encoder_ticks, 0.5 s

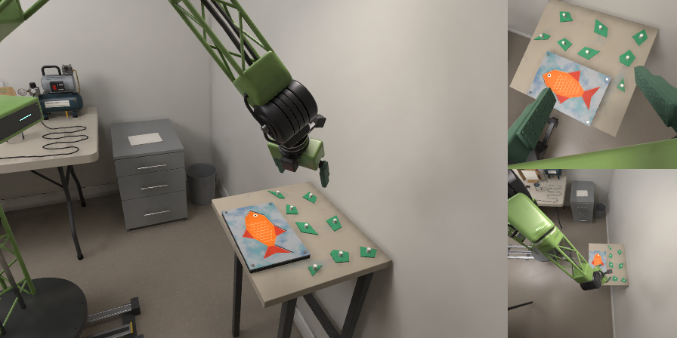R joints 14 55 82 51 46 68, 1043 -106 305, 28 50 -82, 87 -49 0, 104. Torso joints 885. Base. Camera 932 -793 695, -1 87 -49, 100 5 6
2207,2673,2976,2627,2567,2822,104,885,0,0,2048

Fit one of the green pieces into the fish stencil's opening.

2206,2672,2974,2625,2568,2824,104,869,0,0,2048
